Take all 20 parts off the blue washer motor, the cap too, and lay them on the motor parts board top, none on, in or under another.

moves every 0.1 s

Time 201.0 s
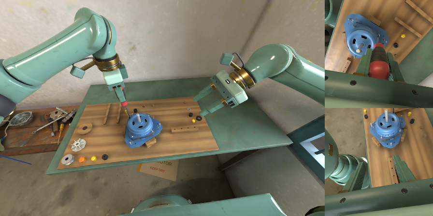C549 R530573315430571492489500599058e625551276 L460576328500600500469500595029e402542291

L501500500500561501500
L501500500500557501500
L500500499500535500500
L500499499500513500500
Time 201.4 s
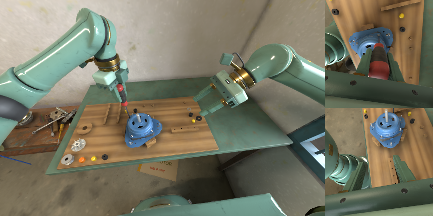C549 R530573315430571492489500599058e625551276 L461576328501600500534500594029e404548291

hold
hold
L500500500
L500501500
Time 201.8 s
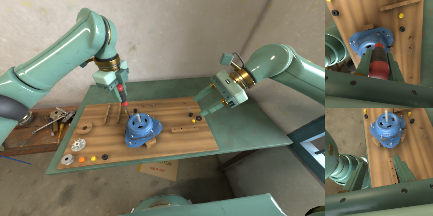C549 R530573315430571492489500599058e625551276 L461576328500600500534500594029e404548292

L500502500
L500505500
L500506500500499500500
L500505500500493500500
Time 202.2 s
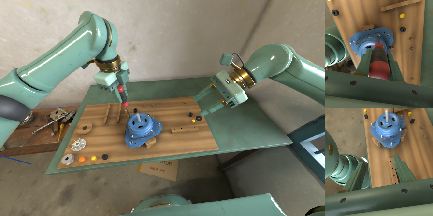C549 R530573315430571492489500599058e625551277 L461577329500600499532501595029e404549292

L500502500501484500500
L499501500501468500500
L499501500501452500500
L499501500500444500500
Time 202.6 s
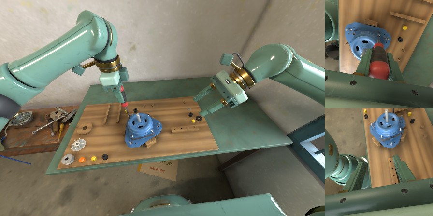C549 R530573315430571492489500599058e625551276 L461577329501600500479500598029e402545291

L499501499500443500500
L500501499500444500500
L500501499500444500500
L500501499500444500500
